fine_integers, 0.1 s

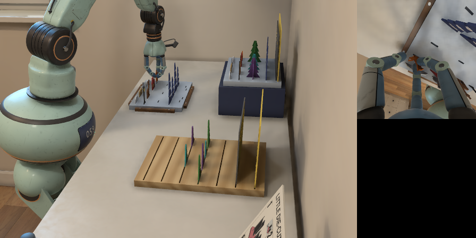R 207 437 56, 1 5 -100, 2 -100 -5, 16, tips 0 -32 146, 7 5 145, -6 4 145. Base. Camera 629 -1349 712, -17 89 -43, 98 17 -3
20709,43692,5616,-30935,-297,-107,1587,0,-3172,14635,731,507,14548,-577,429,14485,0,0,0

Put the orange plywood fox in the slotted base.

20638,43763,5416,-30866,-433,-190,2163,0,-3137,14638,-1146,353,13500,1295,301,13424,3,-11,1
